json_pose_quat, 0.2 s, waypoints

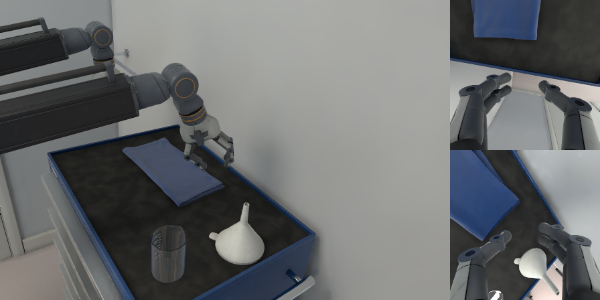R 795 -298 132, 43 -4 -90, 73 -57 37, 44, tips 0 -31 145, 12 30 146, -12 30 146. L 698 124 112, 11 0 -99, -99 -10 -10, 45, tips 0 31 146, 12 -30 147, -12 -30 146. Camera 325 -891 603, 56 66 -50, 80 -60 10
{"right": {"position": [0.795, -0.298, 0.132], "rotation": [0.121, 0.866, 0.449, 0.184], "gripper": 0.044, "thumb": [0.000, -0.031, 0.145], "index": [0.012, 0.030, 0.146], "middle": [-0.012, 0.030, 0.146]}, "left": {"position": [0.698, 0.124, 0.112], "rotation": [0.034, -0.740, 0.670, -0.041], "gripper": 0.045, "thumb": [0.000, 0.031, 0.146], "index": [0.012, -0.030, 0.147], "middle": [-0.012, -0.030, 0.146]}}

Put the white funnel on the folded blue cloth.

{"right": {"position": [0.786, -0.325, 0.152], "rotation": [0.101, 0.923, 0.324, 0.184], "gripper": 0.045, "thumb": [0.000, -0.032, 0.145], "index": [0.012, 0.031, 0.146], "middle": [-0.012, 0.030, 0.147]}, "left": {"position": [0.670, 0.147, 0.120], "rotation": [-0.005, -0.750, 0.662, 0.002], "thumb": [0.000, 0.031, 0.145], "middle": [-0.012, -0.031, 0.147]}}
